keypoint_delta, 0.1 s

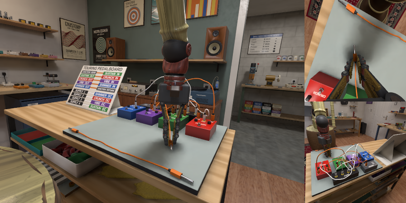R 69 217 475, 0 100 0, -100 0 6, 12. Camera 253, 1 20 98, 100 -4 0

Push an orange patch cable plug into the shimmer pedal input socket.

R501469500488500502513500500
